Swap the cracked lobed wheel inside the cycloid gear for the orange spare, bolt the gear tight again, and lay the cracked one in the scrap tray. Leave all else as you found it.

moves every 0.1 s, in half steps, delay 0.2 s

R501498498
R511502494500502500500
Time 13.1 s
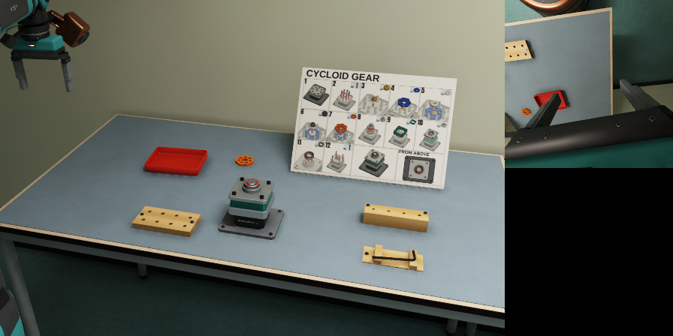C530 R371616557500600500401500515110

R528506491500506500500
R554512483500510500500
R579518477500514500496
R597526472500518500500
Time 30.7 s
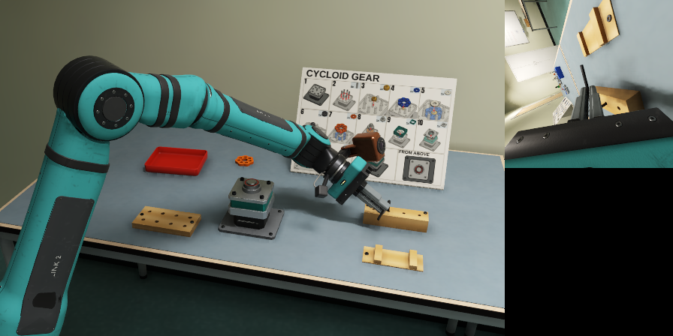C530 R577672505576550459456587524004

hold
hold
R498500499
R498502499
R498508499
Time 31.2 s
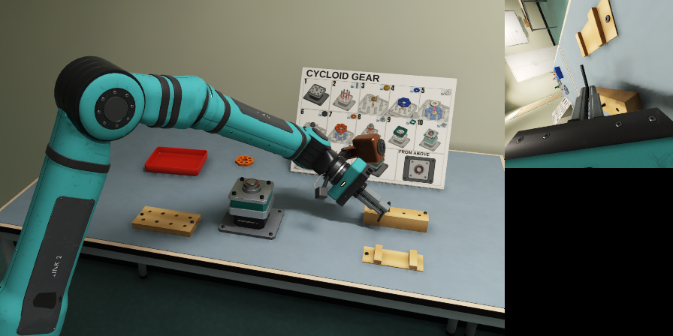C530 R577673505576550459456586524004

R499510497
R499512497
R499512497
R498510499
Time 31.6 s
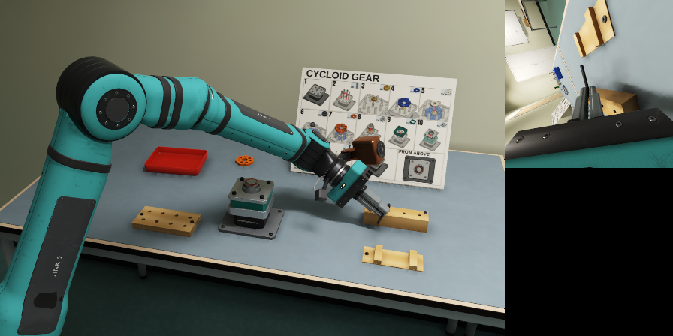C530 R577674505576550459456586524004

R498508499
hold
hold
hold
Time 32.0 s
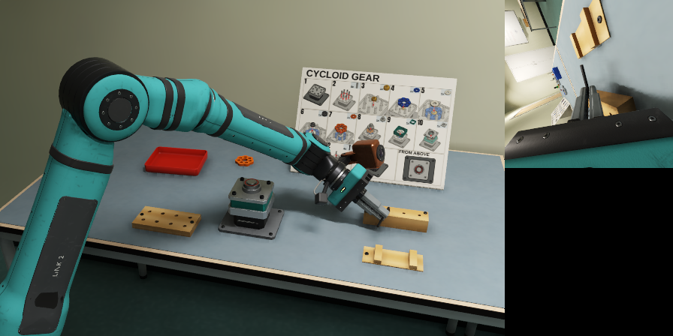C530 R577677505576550459456586524004

hold
R498496499501500498515
R498496499501500498506
hold
R498498499500500500500
hold
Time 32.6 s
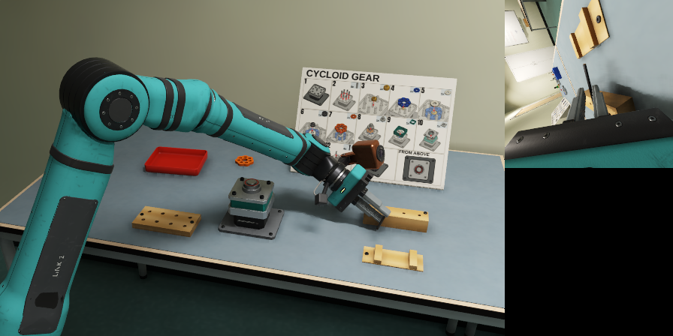C530 R577677505576550459456587524017

hold
R497496497500500500508
hold
hold
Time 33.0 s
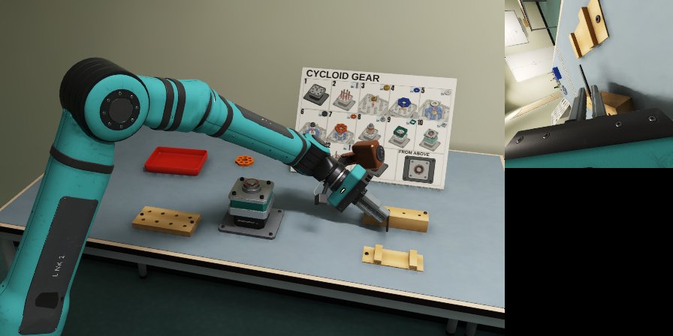C530 R577677505576550459456587524010

R498496499
hold
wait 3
R495494502
R489492504
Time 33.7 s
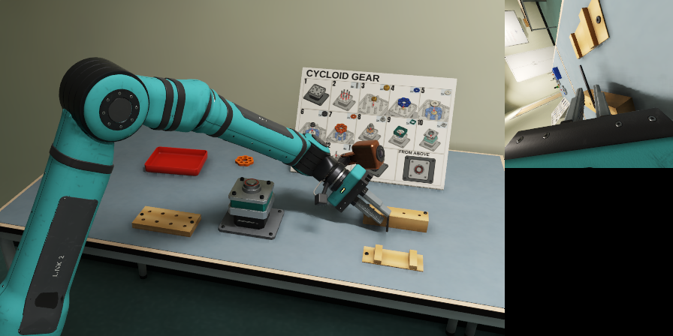C530 R577677505576550459456587524018

R482486509
R478482510502500501500
R479480508506508505500
R484480501513518510500
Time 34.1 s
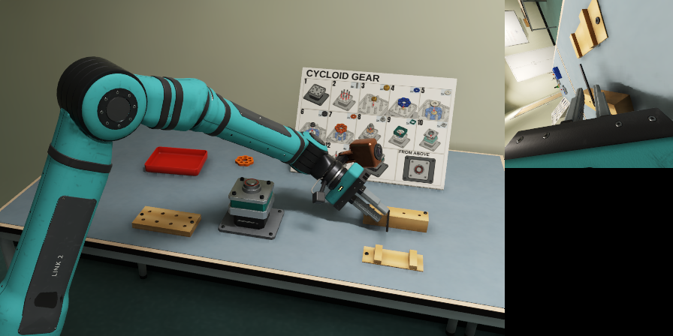C530 R575676506576550459456587524018

R488480497517526515500
R489480495520530518500
R490480493521532521500
R491482496523534522500
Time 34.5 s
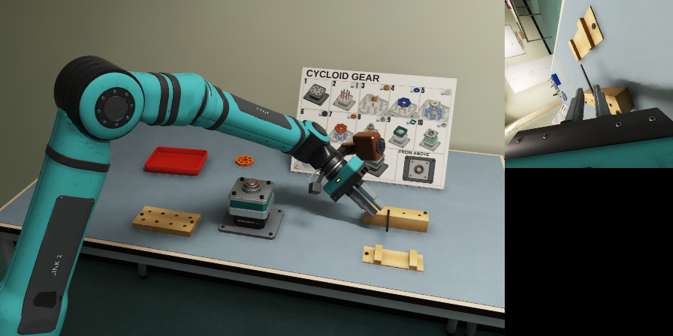C530 R573673506569557455454582535018

R491482496523534522500
R490482498524534520500
R490480498524534520500
R490478498524534520500
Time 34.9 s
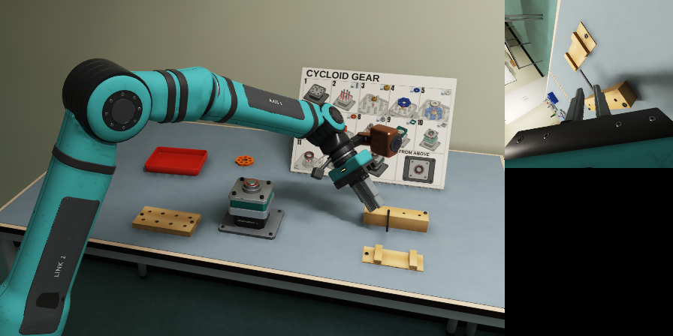C530 R572671506551571452453570554018

R492478498523534522500
R491480500523534522500
R491480500523534522500
R494480499524534520500
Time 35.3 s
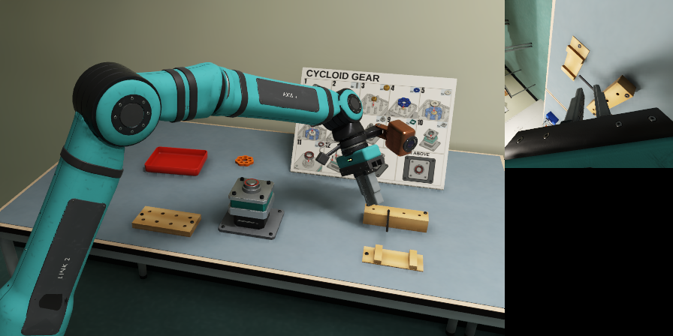C530 R570667506533583454458556572018

R496482498523536513500
R501490498520540505500
R501494498518542499500
R503494497517542497500
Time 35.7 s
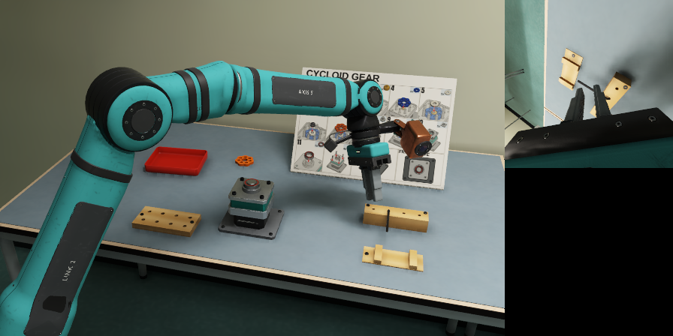C530 R570665506515591461470541586018

R503492499517542497500
R503492497517542497500
R505494498517542497500
R505494498518542495500
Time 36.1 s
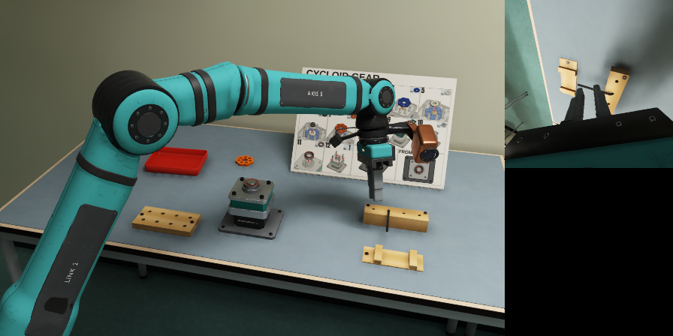C530 R570664506507594468493533594018

R504496500518542495500
R503494499517542497500
R503494497519542498500
R503494497519542498500
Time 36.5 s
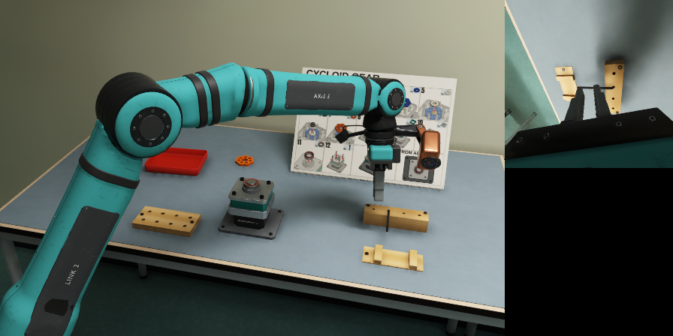C530 R572664506503597476517523596018

R505494498517544497500
R504494500517542497500
R504494500517542497500
R505492498517542497500
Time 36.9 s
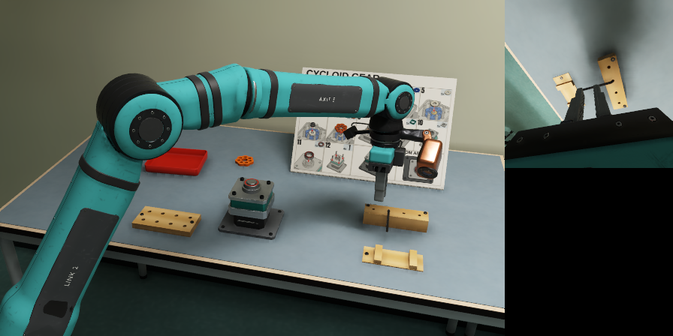C530 R573664506500599486541513590018

R505494498517542497500
R505496498515544496500
R503500499511544496500
R503502499505544498500
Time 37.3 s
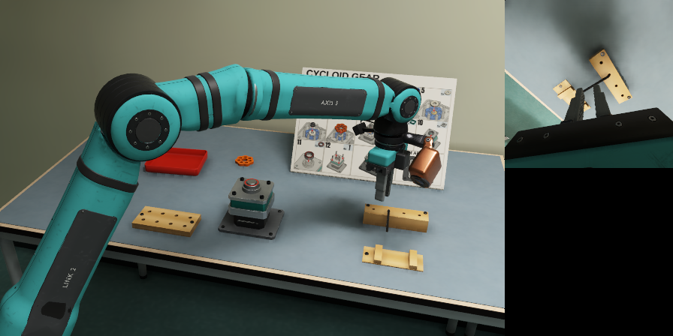C530 R574663506499600496563503578018

R503504499503544499500
R501504498500546500500
R501502498500546500500
R501502498500546500500
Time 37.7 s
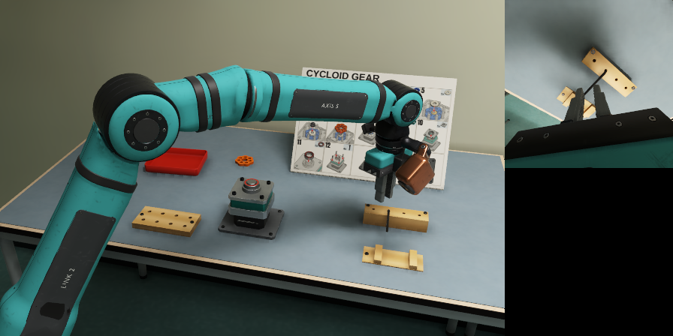C530 R575664506500600500581500559018

R501504498500546500500
R501504498500546500500
R501504498500546500500
R501504498500544500500
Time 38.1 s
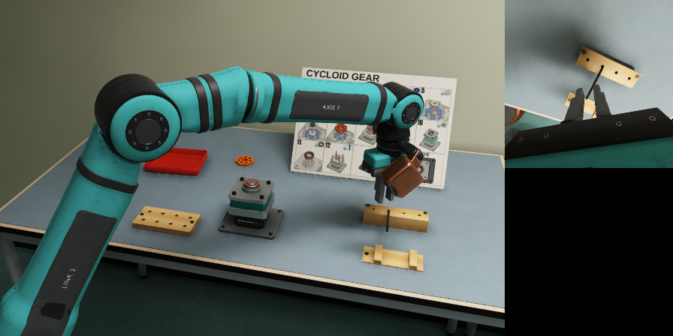C530 R575665506500600500594500534018

R500504496500544500500
R500504496500546500500
R499504497500546500500
R501504498500546500500
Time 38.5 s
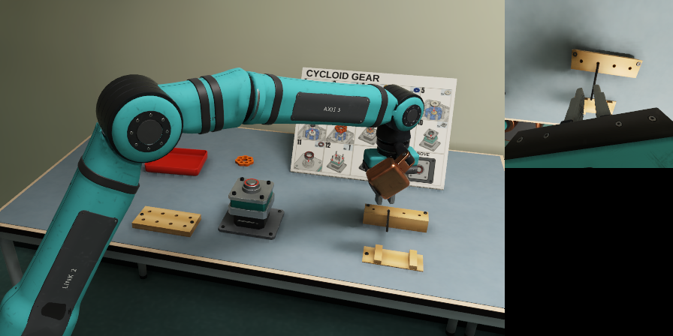C530 R576666505500600500600500508018

R501504498500546500500
R501504498501546498500
R501504498501546498500
R501504498500544500500
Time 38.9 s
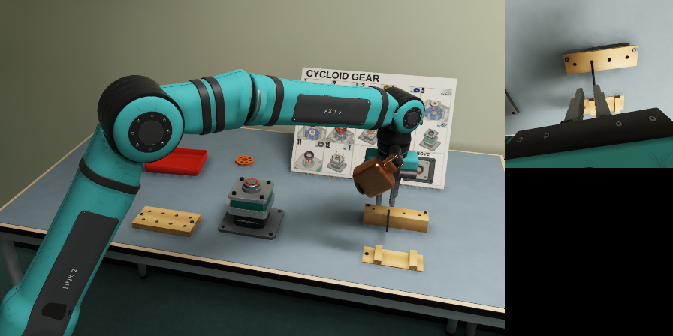C530 R576668505500600499598500481018

R501504498500538500500
R501502498502528501500
R499500497502518501500
hold
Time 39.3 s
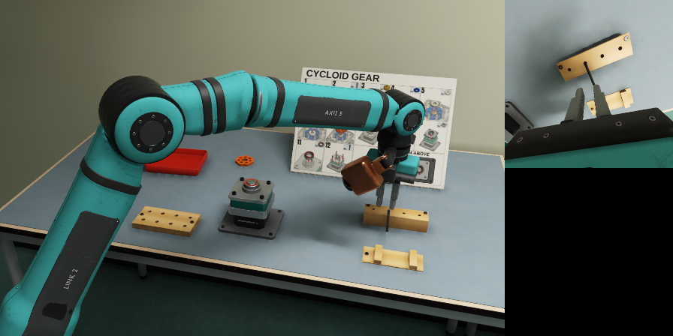C530 R576669505500600499590500457018

R498496499500502500500
R498496499
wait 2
R500502500500494500500
R503508503500486500500
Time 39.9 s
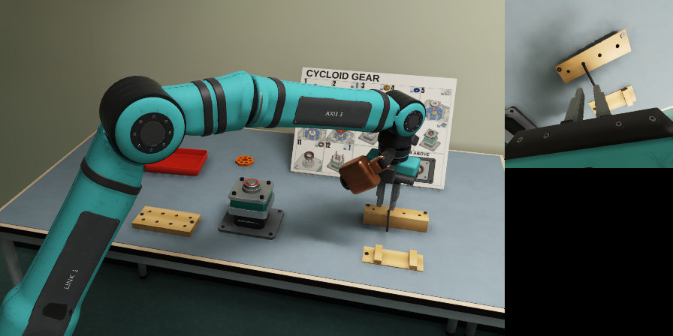C530 R577669505500600500588500453018

R506516505500476500500
R510522507500470500503
R511526505500468500500
R510528502500472500494
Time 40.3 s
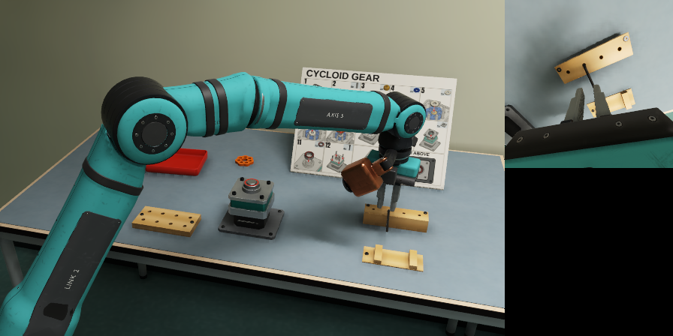C530 R577671506500600500591500459018

R506528501501482498500
R501524498501492498493
R498520499
R498514499
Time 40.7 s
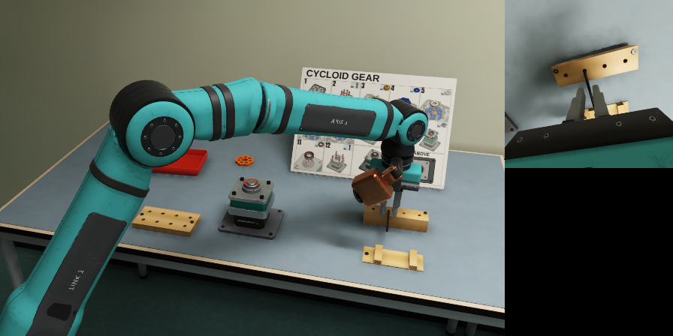C530 R579676506500600500597500474015

hold
hold
hold
R498496499500500500494
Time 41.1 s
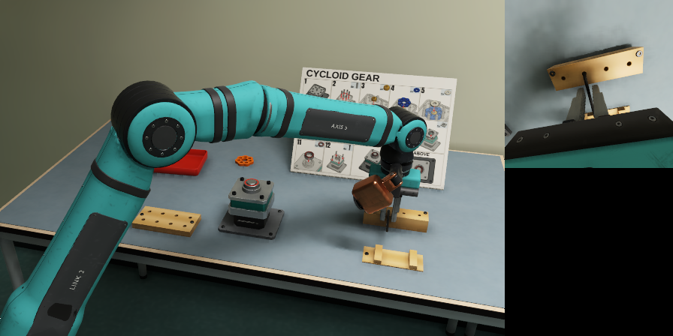C530 R579679506500600500597500475014

hold
hold
hold
R498498499500500500493
hold
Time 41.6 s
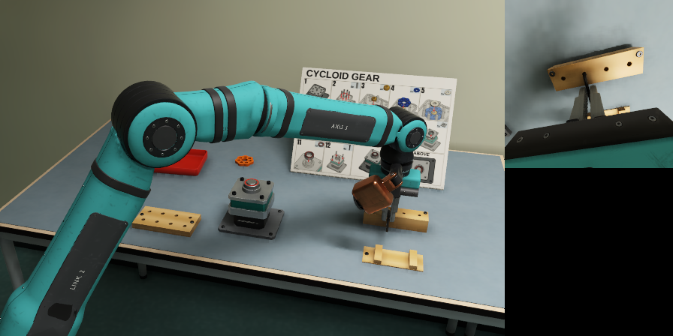C530 R579679507500600500597500475007

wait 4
R496490498
R496484498
R498472499
R498462499
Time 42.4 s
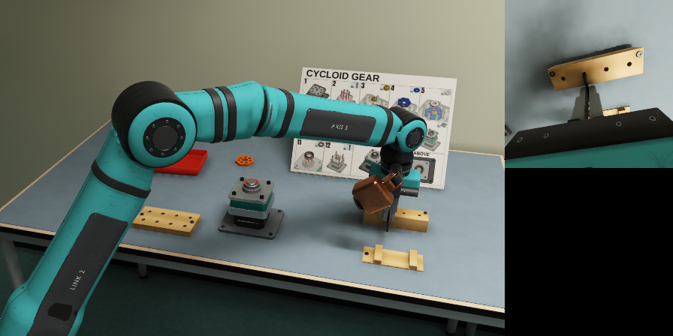C530 R579679507500600500597500475004

R498456499
R496454500
R489450499
R479442502
